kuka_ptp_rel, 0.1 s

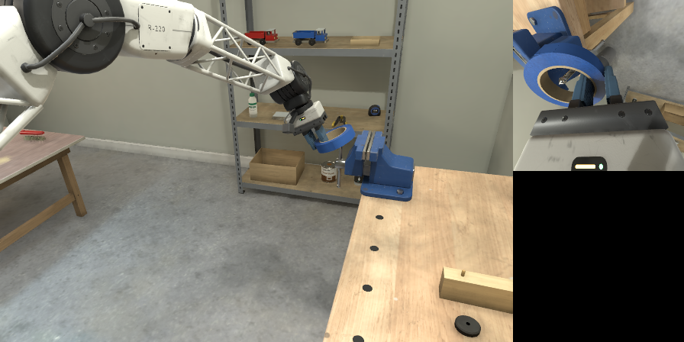R joints -32 26 28 62 -32 61 2, 962 479 987, 34 -33 -88, -63 62 -47, 21. Camera 436 -349 1425, 33 82 -47, 91 -40 -6

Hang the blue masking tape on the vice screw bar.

PTP_REL {A1 -0.33, A2 0.15, A3 0.72, A4 0.11, A5 -3.63, A6 -0.15, A7 2.57}
GRIP(0.3)
